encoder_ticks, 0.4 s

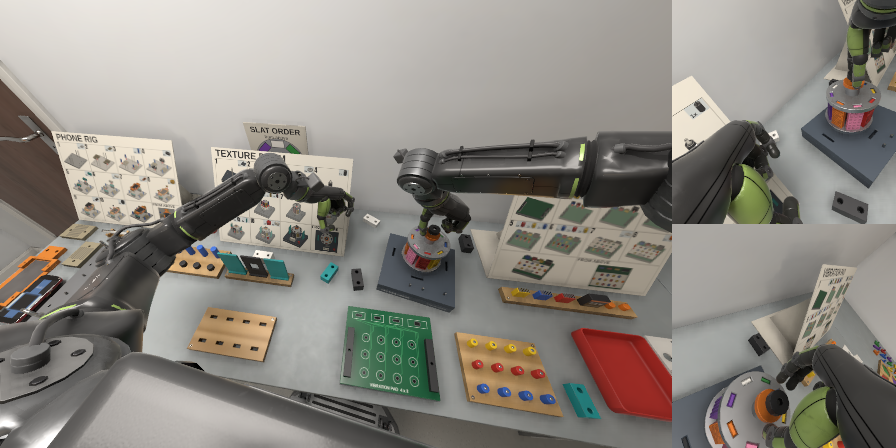R joints 107 16 -118 93 81 -95 135, 512 -132 180, -3 -3 -100, 47 -88 2, 48, tips 15 15 124, 24 78 125, 6 78 125, -10 40 66, -21 39 60. L joints 49 45 -46 108 72 -65 29, 479 103 168, -20 -38 -91, -89 46 0, 30, tips 16 -16 108, 16 -78 108, 6 -43 74, -10 -40 66, -21 -39 60. Torso joints 443. Base. Camera 100 21 610, 64 16 -75, 25 -97 0
3271,2227,700,3105,2966,971,3584,48,15,15,124,24,78,125,6,78,125,-10,40,66,-21,39,60,2602,2554,1520,3272,2867,1304,2376,30,16,-16,108,16,-78,108,6,-43,74,-10,-40,66,-21,-39,60,443,0,0,2048

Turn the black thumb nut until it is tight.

3310,2331,672,3262,2802,1153,3338,48,15,15,124,24,78,125,6,78,125,-10,41,65,-21,39,60,2601,2554,1519,3272,2867,1304,2376,31,16,-16,107,16,-78,108,6,-43,74,-10,-40,65,-21,-39,60,443,0,0,2048
